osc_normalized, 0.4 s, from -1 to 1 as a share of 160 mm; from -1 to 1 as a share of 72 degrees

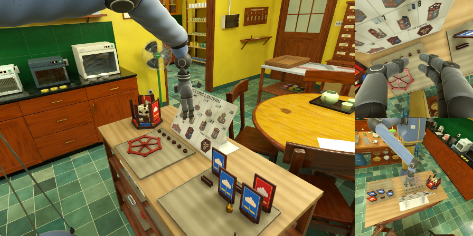R 895 -350 221, 2 -2 -100, -45 -89 1, 23, tips 0 -23 177, 15 22 178, -15 22 178. Base. Camera 307 -1088 679, 52 72 -45, 80 -60 -5

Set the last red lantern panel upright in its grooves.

[-0.051, -0.699, -0.048, 0.007, 0.002, -0.215, 0.68, 0.000, 0.000, 0.000, 0.000, 0.000, 0.000, 0.000, 0.000, 0.000, 0.000, 0.000, 0.000]
